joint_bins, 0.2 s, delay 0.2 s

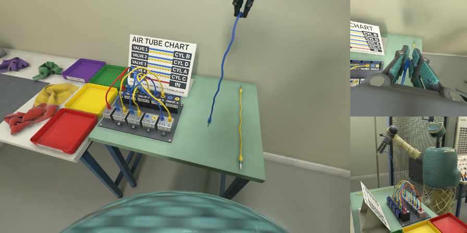R joints 142 42 67 112 94 89 88, 700 -194 1299, 52 -25 -82, -43 -90 0, 12. Torso joints 601. Camera 128 1 1446, 65 1 -76, 2 -100 0

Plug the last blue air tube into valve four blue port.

122 122 125 124 133 127 139 0 128
